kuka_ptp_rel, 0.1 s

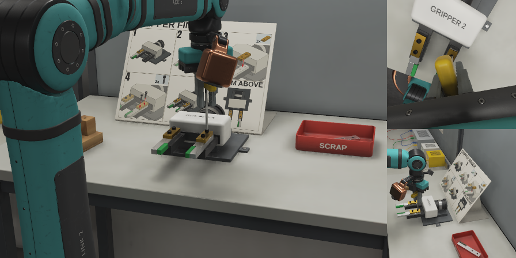R joints 10 -8 104 0 84 135, 563 -93 150, 0 0 -100, 57 -82 0, 17. Base. Camera -666 -395 536, 91 25 -34, 26 -97 -2

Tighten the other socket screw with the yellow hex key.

PTP_REL {A1 0.08, A2 -0.09, A3 -0.13, A4 0.06, A5 0.05, A6 5.95}
GRIP(0.1)
